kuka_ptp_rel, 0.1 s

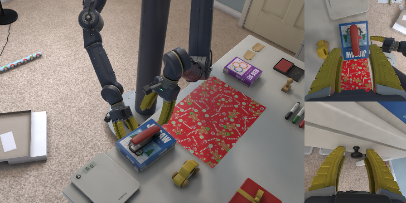R joints 49 -10 -105 41 37 -1 6, 600 289 21, 38 74 -55, 92 -21 34, 56. L joints 30 22 5 104 142 155 104, 619 397 297, 33 -9 -94, -24 -97 0, 76. Camera 1347 775 1265, -60 -32 -74, -55 83 8

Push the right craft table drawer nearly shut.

R: PTP_REL {A1 -0.16, A2 0.40, A3 0.67, A4 0.71, A5 -0.26, A6 -0.51, A7 -0.17}
R: GRIP(56.2)
L: GRIP(75.3)
